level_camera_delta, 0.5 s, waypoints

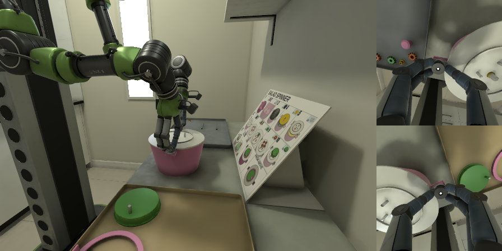R -54 202 472, -2 100 -5, -43 -6 -90, 21, tips 0 -19 145, 12 19 147, -12 19 147. L -31 204 697, 0 100 5, -3 5 -100, 20, tips 0 19 145, 12 -18 147, -12 -18 147. Base. Camera 336, 0 29 96, 100 1 0

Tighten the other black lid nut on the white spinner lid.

R502501499500586500480t500521490i500482493m500483493 L499501500500586500480t500478490i500519492m500518492 B500500500
